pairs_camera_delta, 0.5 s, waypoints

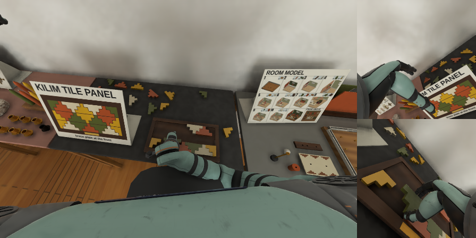R -34 121 593, 0 51 86, 13 -85 51, 47, tips 13 10 105, 18 69 105, 3 70 105. L -397 -181 240, 0 51 86, 8 86 -51, 81, tips 13 10 103, 18 -89 104, 3 -90 105. Base. Head -5 56. Camera 630, 1 -51 -86

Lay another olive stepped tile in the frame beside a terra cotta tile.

R: position x=+0 y=+5 z=+10 rotation rx=-1.1 ry=+2.2 rz=+0.2 grip=-15 thumb thumb_x=+3 thumb_y=+34 thumb_z=-9 index index_x=-1 index_y=-22 index_z=-4 middle middle_x=+0 middle_y=-13 middle_z=-2 | L: position x=+0 y=+0 z=+0 | base forward=+0 left=+0 turn_left=+0.0
